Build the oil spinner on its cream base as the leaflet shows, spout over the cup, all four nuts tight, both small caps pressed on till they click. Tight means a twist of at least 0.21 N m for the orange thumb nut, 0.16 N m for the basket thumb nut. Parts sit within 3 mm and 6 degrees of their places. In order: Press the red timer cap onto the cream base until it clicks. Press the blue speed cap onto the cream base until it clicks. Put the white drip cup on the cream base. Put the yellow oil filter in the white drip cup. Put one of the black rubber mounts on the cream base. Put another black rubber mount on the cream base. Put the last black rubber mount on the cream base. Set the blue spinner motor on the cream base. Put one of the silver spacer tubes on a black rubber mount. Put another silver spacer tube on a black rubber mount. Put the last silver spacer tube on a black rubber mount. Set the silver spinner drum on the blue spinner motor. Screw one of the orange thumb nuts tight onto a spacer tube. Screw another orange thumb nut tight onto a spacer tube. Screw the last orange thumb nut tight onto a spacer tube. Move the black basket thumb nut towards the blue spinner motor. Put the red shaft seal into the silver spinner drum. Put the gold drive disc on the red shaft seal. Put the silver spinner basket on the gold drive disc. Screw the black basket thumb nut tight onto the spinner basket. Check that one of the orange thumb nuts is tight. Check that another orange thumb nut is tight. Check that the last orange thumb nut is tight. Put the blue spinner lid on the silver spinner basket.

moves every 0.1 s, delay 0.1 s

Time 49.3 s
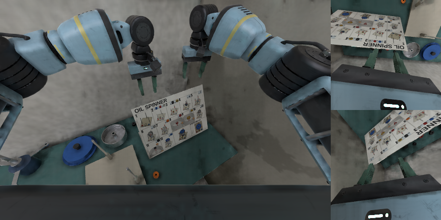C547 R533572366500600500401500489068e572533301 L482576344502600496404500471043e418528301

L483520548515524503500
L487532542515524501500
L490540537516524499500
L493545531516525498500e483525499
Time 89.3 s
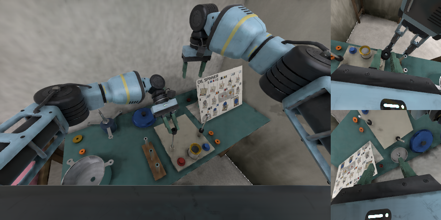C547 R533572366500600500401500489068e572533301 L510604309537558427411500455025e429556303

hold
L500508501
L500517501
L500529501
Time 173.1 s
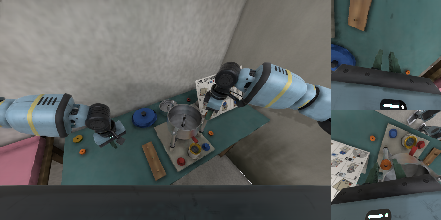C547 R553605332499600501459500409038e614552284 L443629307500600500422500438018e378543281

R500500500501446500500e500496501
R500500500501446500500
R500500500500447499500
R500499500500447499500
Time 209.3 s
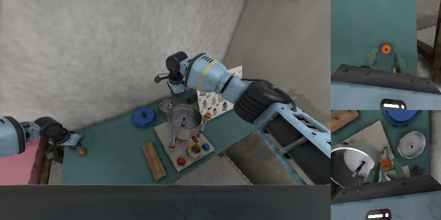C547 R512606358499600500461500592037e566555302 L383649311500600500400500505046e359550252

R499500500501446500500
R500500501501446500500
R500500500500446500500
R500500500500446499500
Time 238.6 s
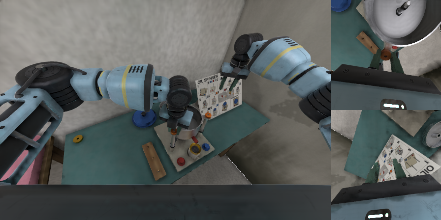C547 R581592366499600500405499530038e603546292 L510605310500600500586500449027e433542304

L501499500500554500500
L501499500500551500500e500500500
L501499500500532499500
hold
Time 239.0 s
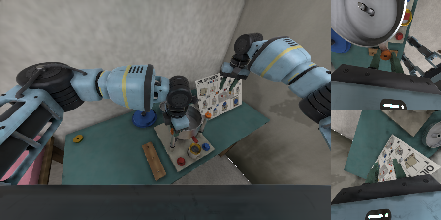C547 R581592366499600501405499530038e603546293 L510606310500600500528500404027e433542305

hold
hold
L501499501500477500515
L501499501500454499511
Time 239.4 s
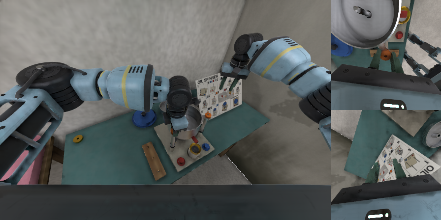C547 R581592366499600501405499530038e603546293 L510606310500600500529500404028e433542305

L500500500500447499500e499498500
L499501500500446500500
L499500500500446500500
L500500500499446500500e500497500
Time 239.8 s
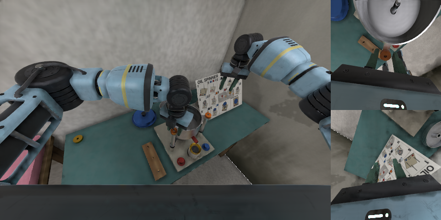C547 R581592366499600500405499530038e603546293 L510605310500600501589500454038e433541304

L500500500499446500500
L500500499500446500500
L500500499500446500500e500497500
L500500500500446500500
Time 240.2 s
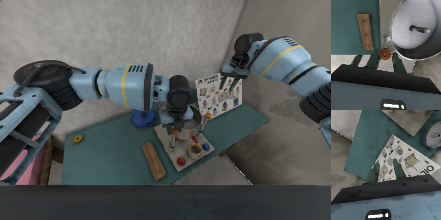C547 R581591366499600501405499530038e603546292 L510605310500600500594499534038e433541304

L500500500500446500500
L500500500500446500500e500497500
L500500500500446500500
L500499500500446500500
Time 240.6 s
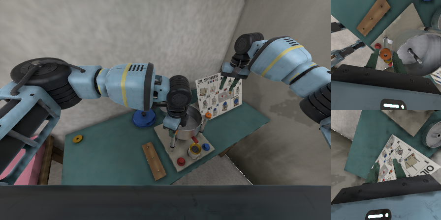C547 R581591366499600501405499530038e603546292 L510605310500600501539499592038e433539304

L500499500499446499500e500496499
L500500500499447499500
L500500500500446500500
L500502500500446500500e501497500
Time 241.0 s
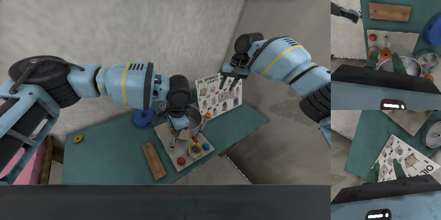C547 R581591366499600501405499530038e603546293 L510605311501600500459500591038e433538304

L500500500500446500500
L500499500500446500500
L500500500500446499500e500496500
L500500500499446499500
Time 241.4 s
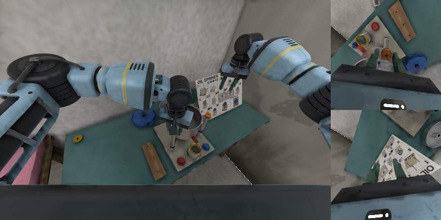C547 R581591366499600501405499530038e603546293 L510605311500600501405500532038e434537304

L500500500499446500500
L499500500500447500500e501494499
L499500500500446500500
L500500500500446500500
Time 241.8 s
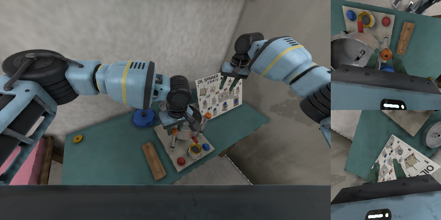C547 R581591366499600501405499530038e603546292 L509605311500600500412500453038e434535304

L501501500500446499500e501494499
L501500500500454499462
L500499500500492500500
L500500500500532500500
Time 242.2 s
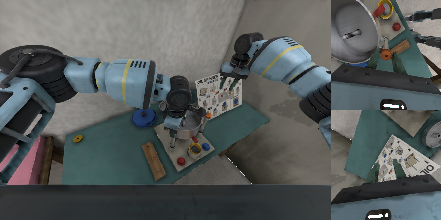C547 R581592366499600501405499530038e603546293 L509605310501600500462501408030e435533304

L500500501500551500500
L500500501500554500500e499503501
L500500502501555500500
L500500502501555500500
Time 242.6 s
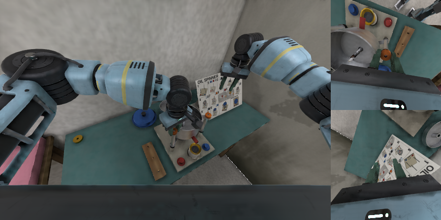C547 R581591366499600500405499530038e603546292 L509605310501600500410500457028e434535304

L501500502501555500500e500502500
L501500501501555500500
L501500501501555500500
L501500501501555500500e500503500
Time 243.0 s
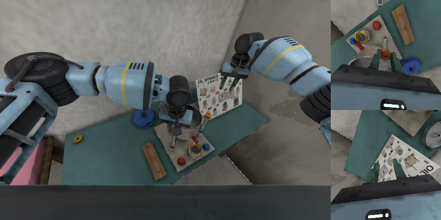C547 R581591366499600501405499530038e603546292 L510605310500600500407500538027e434536304

L501500501501554500500
L501500501501555500500
L502500501501555500500e500502500
L502500501501555500500
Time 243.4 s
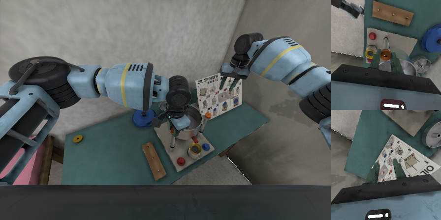C547 R581592366499600500405499530038e603546293 L510605311500600500464500593027e433539304

L502500501501555500500
L502500501501554500500e501501500
L502500500501554500500
L502500500501555500500
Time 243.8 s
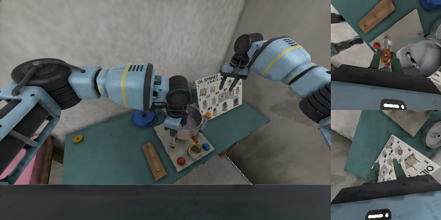C547 R581592366499600501405499530038e603546293 L510606311500600500544500590027e433540304

L502500500501555500500e500501501
L502500500501555500500
L501500500501555500500
L501500500501555499500e499500500
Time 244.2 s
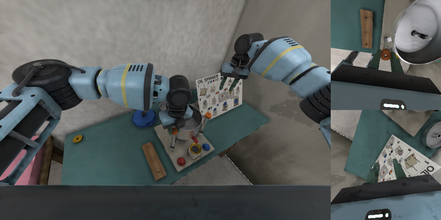C547 R581591366499600500405499530038e603546292 L510605310500600500596500529027e433540304

L501500500501555499500
L501500500500554499500
L501500500500554499500e500501500
L501500500500554499500
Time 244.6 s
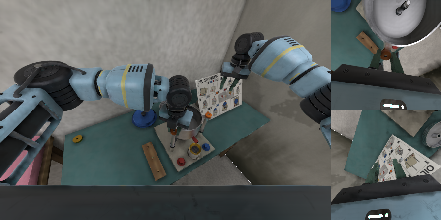C547 R581591366499600501405499530038e603546292 L510605310500600500586500449027e433541304

L501500500500554499500
L501500500500550499500
L501500500500531499500e499499499
L501500500500511499500
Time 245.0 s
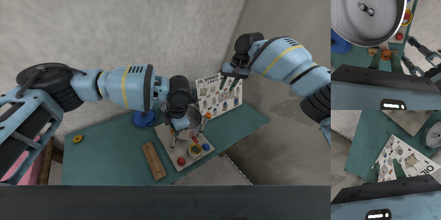C547 R581591366499600501405499530038e603546292 L509605310500600500528500404027e433542304

hold
hold
L500500500500477499514
L500500500500454499510
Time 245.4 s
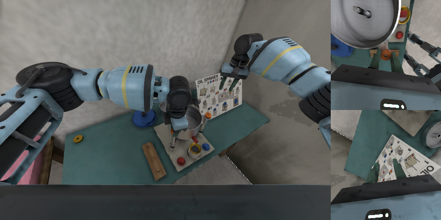C547 R581592366499600500405499530038e603546293 L509606310500600501528500404027e433542305

L500500500500447499500e500498500
L500500500500446500500
L500500500499446500500
L500501500499446499500e500498500
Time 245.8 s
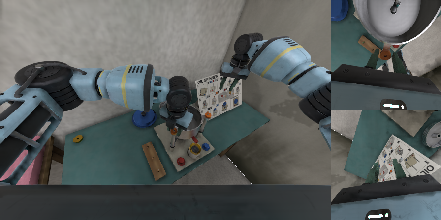C547 R581592366499600501405499530038e603546293 L510606310500600501589500454037e433541305

L500500500500446500500
L500499500500446500500
L500500500500446500500e500498500
L500500500500446500500
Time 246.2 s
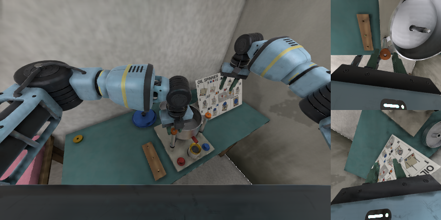C547 R581592366499600501405499530038e603546293 L510606310501600501594499534037e433541304

L500500500500446500500
L500500500499446500500e500497500
L500500500499446500500
L500499500500446500500
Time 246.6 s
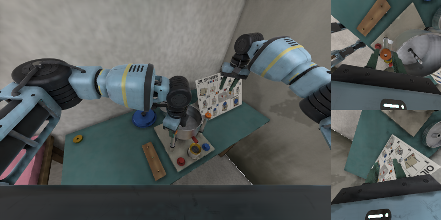C547 R581591366499600500405499530038e603546292 L510605310500600500539500592037e433540304

L500500500500446500500e500497500
L500500500500446499500
L500500500500446499500e500496499
L500500500500446500500
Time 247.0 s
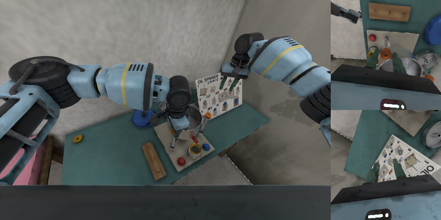C547 R581591366499600500405499530038e603546292 L510605310501600501459500591037e433539304

L500500500499446500500
L500501500499446500500e500497500
L500499501500446500500
L500499500500446500500
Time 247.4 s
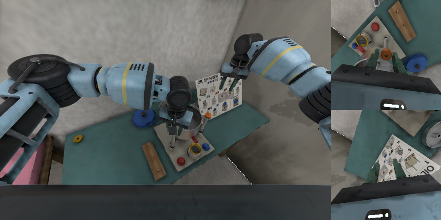C547 R581592366499600500405499530038e603546292 L510606311500600500405500532037e434538304

L500501499500446499500e500496500
L500501500500446499500
L500500500500446500500
L500499500499446500500e502494499
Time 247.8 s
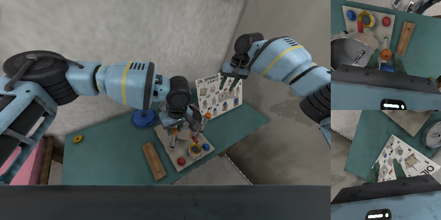C547 R581591366499600500405499530038e603546292 L509605311501600500412501452037e434536304

L500500500499446499500
L500500500500454500463
L500501500500492500500
L500500500500532500500e500501500
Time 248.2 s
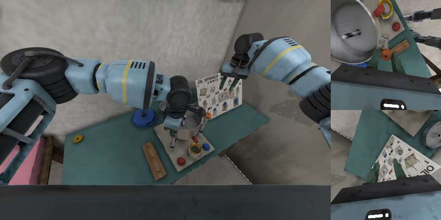C547 R581591366499600500405499530038e603546292 L509606310500600500462500408028e434534304

L500500501501550500500
L500500501501555500500
L500500502501555500500e499504501
L500500502501554500500
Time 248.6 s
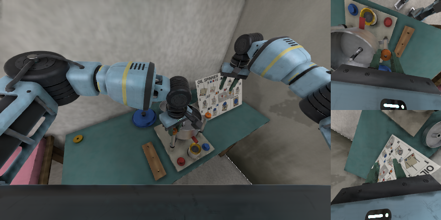C547 R581591366499600501405499530038e603546293 L509606310500600500409500458027e434536304

L500500502501554500500
L501500502501554500500e499502500
L501500502501554500500
L501500502501555499500
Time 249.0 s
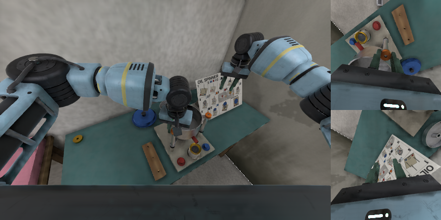C547 R581591366499600501405499530038e603546292 L509605310500600500407500537027e434537304

L501500502501555499500e499501500
L501500502501554499500
L502500501501554499500
L502500501500554499500e500503500
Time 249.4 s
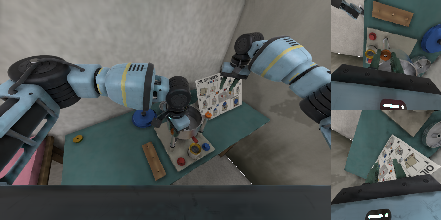C547 R581591366499600501405499530038e603546293 L509606310500600500464500593027e433538304

L502500501500554499500
L502500501500554499500
L502500500500554499500e500502500
L502500500500555500500
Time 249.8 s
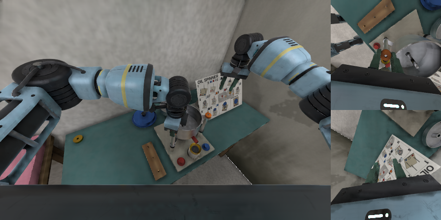C547 R581592366499600501405499530038e603546293 L510606311500600500544500590027e433540304

L502500500500555500500
L502500500500554500500e500501501
L502500499500554500500
L502500499500554500500
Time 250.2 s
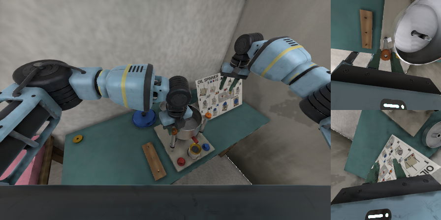C547 R581591366499600500405499530038e603546292 L510605310500600500596500529027e433540304

L502500499500554500500e500501499
L501500499500555500500
L501500499500555500500
L501500499500554500500e499500500
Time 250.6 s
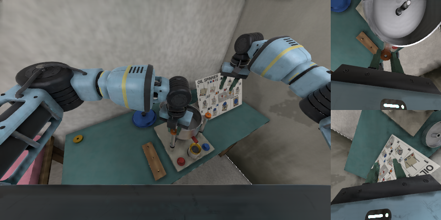C547 R581591366499600501405499530038e603546293 L510606310500600500586500449027e433542305

L501500500500554500500
L501500500500550500500
L500500500500531500500
L500500500500511500500
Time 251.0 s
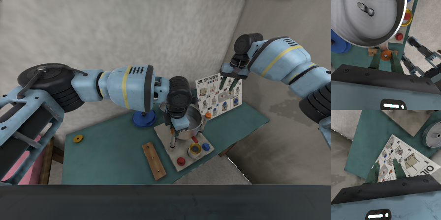C547 R581592366499600501405499530038e603546293 L510606310500600500528500404027e433543305

hold
hold
L500500500500477500514e500496500
L500500500500454500511
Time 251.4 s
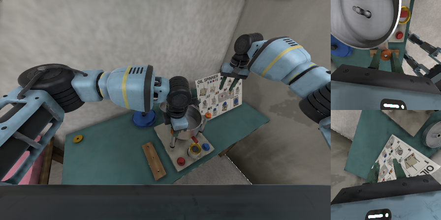C547 R581592366499600501405499530038e603546293 L510606310500600500528500404027e433543305

L500500500500447499500
L500500500500447499500e499498500
L500500500500446500500
L500499500500446500500
